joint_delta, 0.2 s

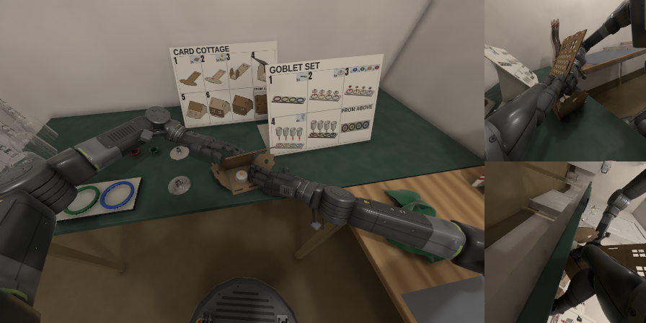R joints 61 54 -81 122 -2 -17 -13, 504 -63 13, 91 22 -34, -23 97 2, 96, tips 15 -13 123, 21 108 123, 4 106 125, -12 107 121, -28 105 102. L joints 81 41 -78 72 142 -78 -61, 488 120 43, -44 -38 -81, -10 92 -38, 30, tips 56 -104 74, 26 -145 93, 4 -153 102, -18 -144 98, -39 -121 88. Torso joints 176. Base. Head 3 40. Camera 162 5 473, 64 4 -77, 5 -100 -1

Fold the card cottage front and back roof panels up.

R505498492498502489495500t500500500i506500499m500500500r500500500l500500500 L502499499501498500501499t500499500i501500501m500500500r500500500l500498497 B500500500
